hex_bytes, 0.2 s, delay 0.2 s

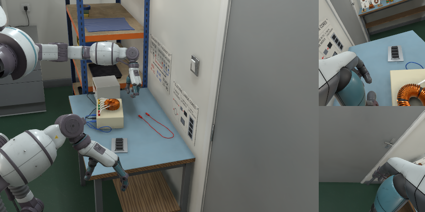R -158 868 1011, 0 100 0, 97 0 -24, 119, tips 21 -14 152, 30 130 154, 6 130 154. L -137 1003 1953, -24 97 -4, -54 -10 84, 11, tips 24 -36 133, 26 -80 135, 8 -54 93. Base. Camera 1974, 2 48 88, 100 -4 0

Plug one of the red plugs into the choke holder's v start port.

80080080080080080000080080080080080080080080080076D7D8836795735A5FE71800800800800800800800800800800800800
